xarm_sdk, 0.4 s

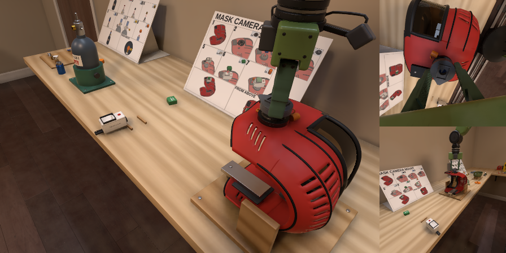R 775 -207 242, 0 1 -100, -100 -8 0, 51. Camera 382 -217 462, 74 32 -59, 40 -92 1
arm.set_servo_cartesian([775.4, -206.7, 241.8, -179.8, 0.3, -85.3])
arm.set_gripper_position(419)

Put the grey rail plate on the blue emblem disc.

arm.set_servo_cartesian([777.0, -205.9, 237.7, -179.8, 0.3, -85.3])
arm.set_gripper_position(338)
